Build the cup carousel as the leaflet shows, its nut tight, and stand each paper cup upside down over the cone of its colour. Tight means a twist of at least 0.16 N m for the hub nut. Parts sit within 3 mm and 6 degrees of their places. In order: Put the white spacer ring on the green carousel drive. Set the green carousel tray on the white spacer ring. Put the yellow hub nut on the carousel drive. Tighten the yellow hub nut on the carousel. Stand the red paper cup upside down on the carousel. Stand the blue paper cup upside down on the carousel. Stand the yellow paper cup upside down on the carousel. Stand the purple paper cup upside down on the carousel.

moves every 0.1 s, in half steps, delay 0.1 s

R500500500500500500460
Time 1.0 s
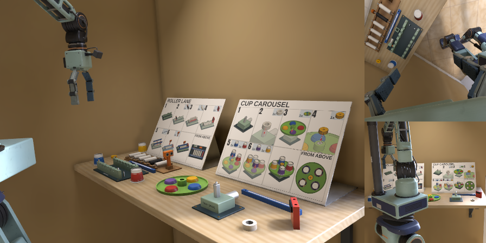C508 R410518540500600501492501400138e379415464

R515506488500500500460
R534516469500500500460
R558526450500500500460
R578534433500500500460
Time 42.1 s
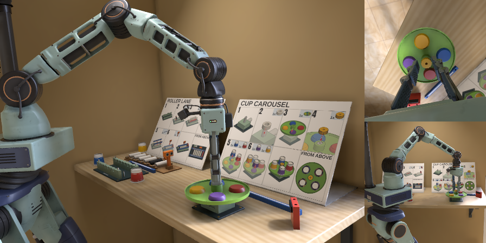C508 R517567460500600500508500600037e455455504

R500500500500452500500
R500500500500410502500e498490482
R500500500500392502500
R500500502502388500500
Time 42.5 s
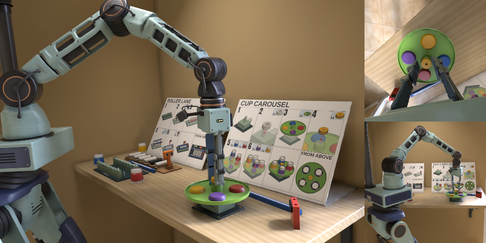C508 R517567460499600499454500589037e454453501

R500500500502386500500
R500500500502388500500
R500500502502388500500
R500498500500388500500
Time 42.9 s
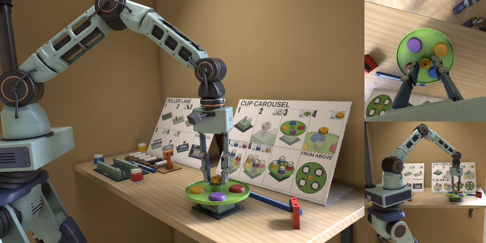C508 R517567460500600500403500523037e452449493

R500500500500390500500
R500500502502390500500
R500500500502388500500
R500500500502388500500
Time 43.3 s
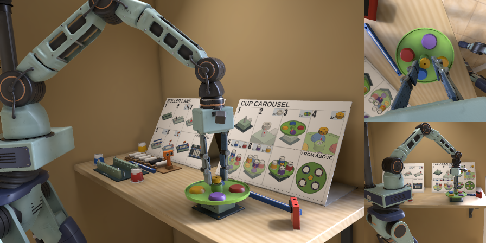C508 R517567460500600500419500442037e450447486

R500500502502390502500
R500500500500388500500
R500500500500390500500
R500500500502388500500
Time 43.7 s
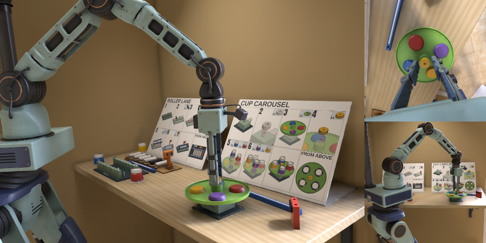C508 R517567460500600499490499401037e449446478

R500500500502390500500
R500500500500388500500
R500498502500388500500
R500500502502390500500
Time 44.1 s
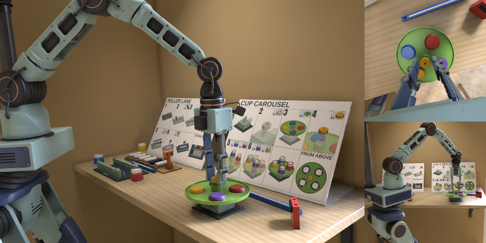C508 R517567460500600499568499426037e447446470

R500500500502388500500
R500500500502388500500
R500500500500390500500
R500500500500390500500
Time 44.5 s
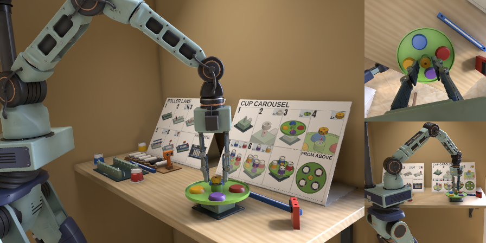C508 R517567460500600500600500503037e445447462

R500500502502390500500
R500500500502390500500
R500500500500388500500
R500500502500392500500
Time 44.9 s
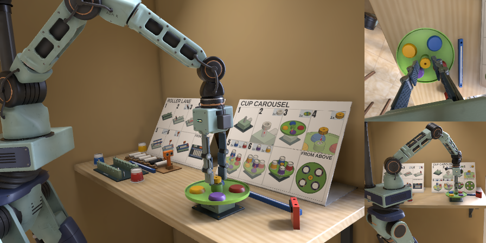C508 R517567460500600499565501576037e444450455

R502500500502418500500
R500502498502448500463
R500500500500476500500
hold
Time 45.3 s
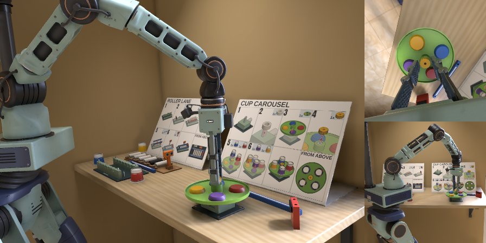C508 R517567460499600500526501597026e443452451

hold
hold
hold
R500500502500548500500
R500500502500594500500
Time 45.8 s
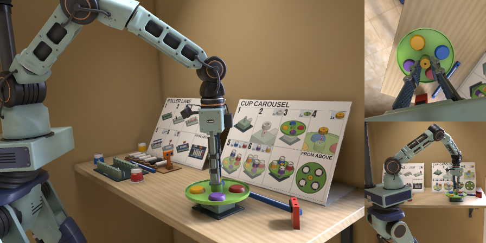C508 R517567460499600499530501595025e443452452

R500500502500612500500
R500500500498610500500
R500500500498612500500
R500500500498614500500
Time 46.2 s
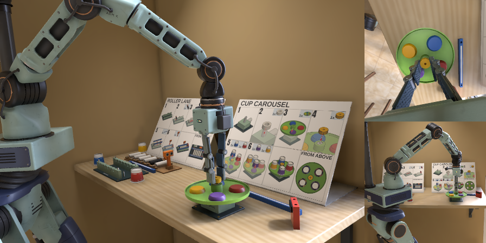C508 R517567460500600500591500542025e445448459

R500502500498612500500
R500502500498612502500
R500502500498610502500
R498502500498612502500
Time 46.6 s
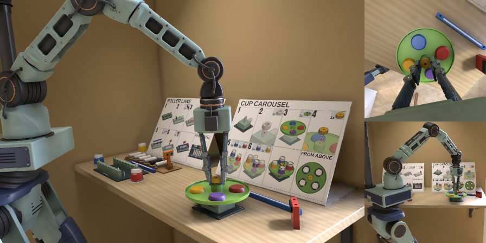C508 R517567460500600500591500459025e446446467

R498502500498612502500
R498502498498610502500
R498502498498612502500
R498502498498612502500
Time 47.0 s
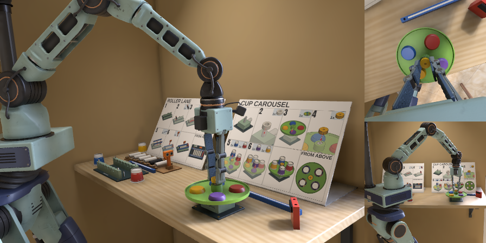C508 R518567460500600500530500405025e448446475

R498502498498614500500
R498502498498610500500
R498502498498612502500
R498502498498612502500
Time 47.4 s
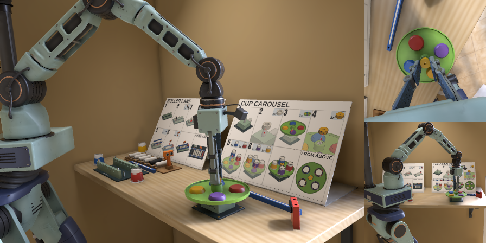C508 R518567460500600500447500415025e450446482

R498502498498610500500
R498502498498610500500
R498502498498614502500
R498502498498612502500
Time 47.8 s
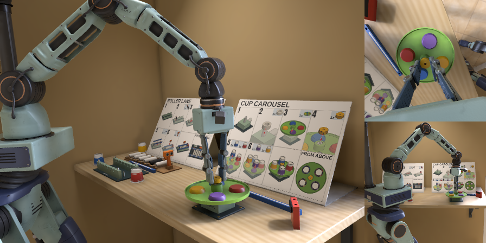C508 R518567460500600501402501483025e451448490

R498502498498612502500
R498502498496612503500e510518545
R497502496496612503500
R499502496498610502500
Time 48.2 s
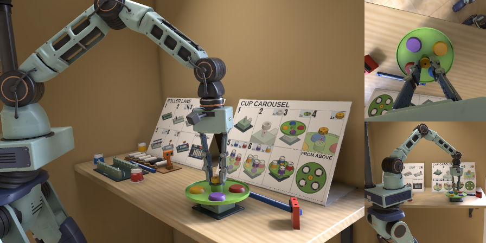C508 R518567460500600500423500564025e453451498

R499502496498610500500
R499502496498606500500
R499502496498580502500
R499502496498550502511
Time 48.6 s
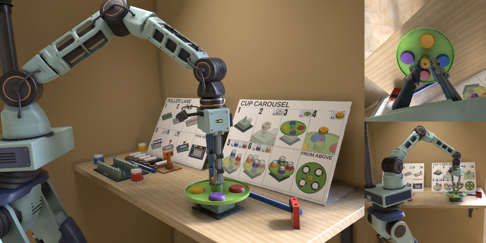C508 R517567460500600500492500600025e455454504

R499502496498524500500
R499502496498506500500
hold
R500500500500492500500
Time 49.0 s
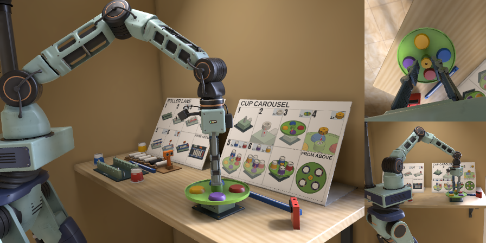C508 R517567460500600500508500600036e455455505

R500500500500452500500
R500500500500410500500
R500500500502392500500
R500500500502390502500
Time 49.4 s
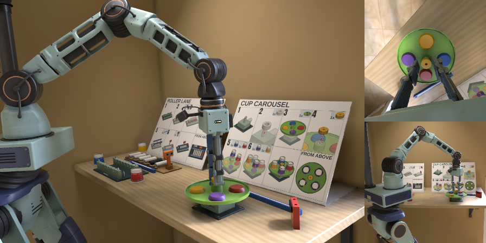C508 R517568460500600500464500593036e454452500

R500500500500386502500
R500498502500386500500
R500500502502388500500
R500500500502390500500
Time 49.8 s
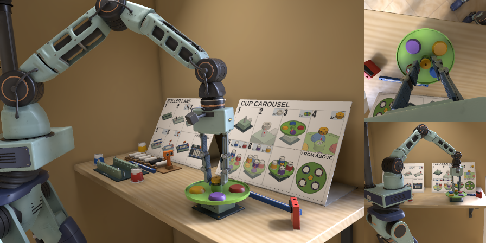C508 R517568460500600499406500533036e452449493

R500500500502388500500
R500500500502390500500
R500500500502388500500e494494473
R500500500500388500500
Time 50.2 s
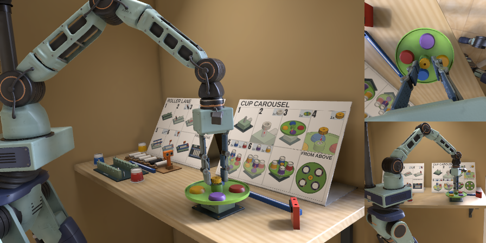C508 R517568460500600500413500451036e451447486

R500500502500390500500
R500500500502390502500
R500500500502388502500
R500500502502388500500
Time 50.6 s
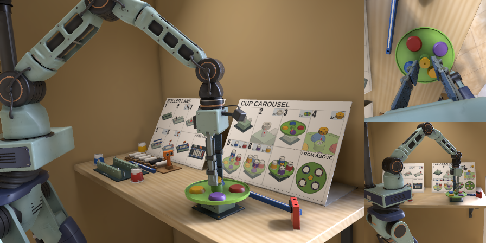C508 R517568460500600500479500402036e449446479

R500498502502388500500
R500498500500388500500
R500500500500388500500
R500500500502388500500
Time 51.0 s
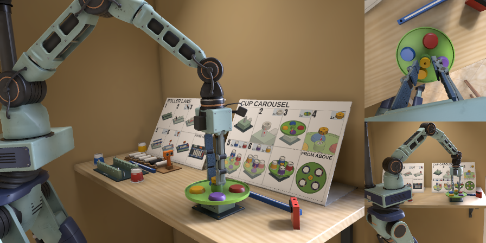C508 R517567460500600499559500419036e447446471

R500500500502388500500
R500500500502390500500
R500500502502390500500
R500500500502390500500
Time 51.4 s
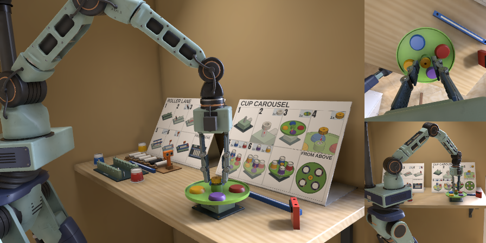C508 R517567460500600500600500492036e446448463

R500502500500390500500
R500500500500388498500
R500500502502386500500
R500500500502394500500
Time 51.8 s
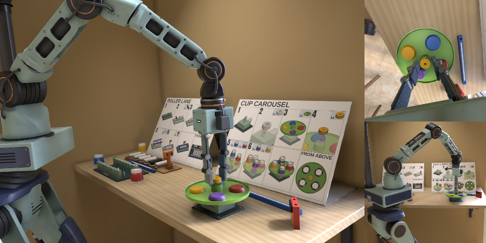C508 R517567460500600499572501569036e444450456

R502500500502420500500
R500500500500450500463
R500500500500476500500
hold
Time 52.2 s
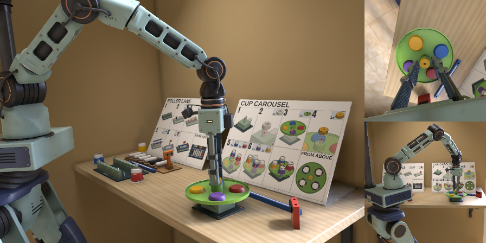C508 R517568460500600499526501596031e443452452

hold
R500500502
hold
hold
R500500502500548500500
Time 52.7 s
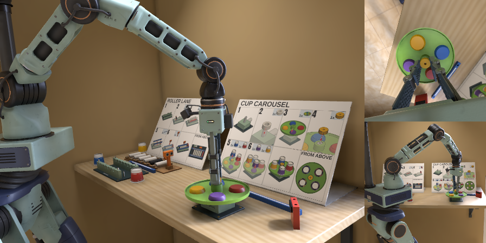C508 R517568460500600500526501597026e443452452

R500500502500596500500
R500500502500612500500
R500500502498612500500
R500502500498612500500
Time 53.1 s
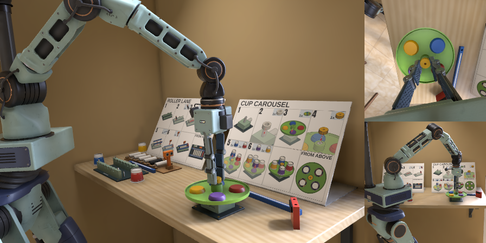C508 R517568460500600500580500559026e445449458

R500502500498610500500
R500502500498610502500
R500502500498614502500
R498502500498614500500
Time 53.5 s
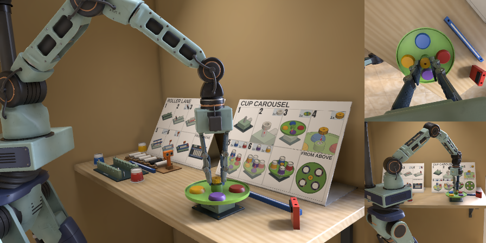C508 R517567460500600500598500479026e446447466

R498502500498610500500
R498502500500612502500
R498502500500612502500
R498502500498612502500
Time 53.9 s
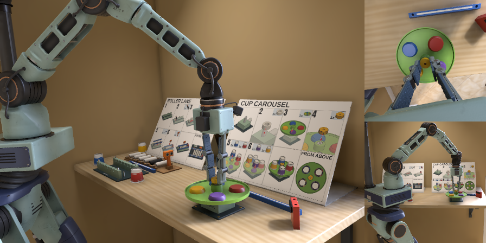C508 R517567460500600500549500413026e448446473

R498502498498610502500
R498502498498610502500
R498502498498610500500
R498502498498612500500
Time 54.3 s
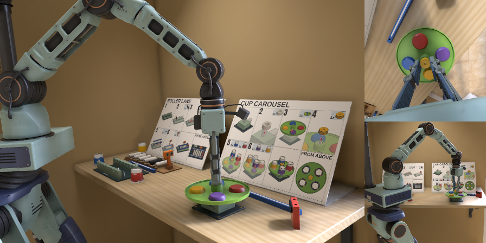C508 R518567460500600500467500406026e450446481

R498502498498614502500
R498502498498612502500
R498502498498612500500
R498502498498612502500
